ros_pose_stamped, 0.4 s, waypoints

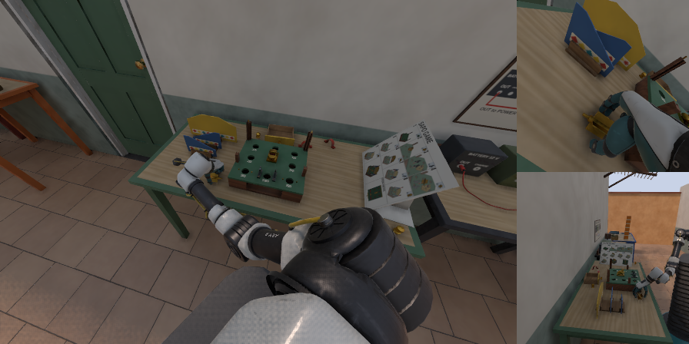R 590 -312 22, 0 -1 -100, 57 -82 1, 55, tips 15 12 124, 23 83 126, 6 83 126, -10 40 66, -21 39 60. Base. Head -46 46. Camera 73 -61 665, 45 -50 -74, -72 -70 4
pose: {position: {x: 0.5898, y: -0.3122, z: 0.0223}, orientation: {x: 0.954, y: 0.301, z: 0.000, w: 0.003}}
gripper: {position: 0.0553}
thumb: {thumb_x: 0.0150, thumb_y: 0.0124, thumb_z: 0.1245}
index: {index_x: 0.0235, index_y: 0.0826, index_z: 0.1258}
middle: {middle_x: 0.0060, middle_y: 0.0828, middle_z: 0.1255}
ring: {ring_x: -0.0099, ring_y: 0.0403, ring_z: 0.0662}
little: {little_x: -0.0211, little_y: 0.0389, little_z: 0.0599}
base: {forward: 0.0000, left: 0.0000, turn_left: 0.000}
head: {pan: -0.800, tilt: 0.801}

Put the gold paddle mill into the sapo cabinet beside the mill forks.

pose: {position: {x: 0.5896, y: -0.3123, z: 0.0224}, orientation: {x: 0.954, y: 0.301, z: 0.000, w: 0.003}}
gripper: {position: 0.0434}
thumb: {thumb_x: 0.0151, thumb_y: 0.0182, thumb_z: 0.1245}
index: {index_x: 0.0235, index_y: 0.0757, index_z: 0.1258}
middle: {middle_x: 0.0060, middle_y: 0.0765, middle_z: 0.1255}
ring: {ring_x: -0.0099, ring_y: 0.0401, ring_z: 0.0667}
little: {little_x: -0.0208, little_y: 0.0388, little_z: 0.0599}
base: {forward: 0.0000, left: -0.0001, turn_left: 0.000}
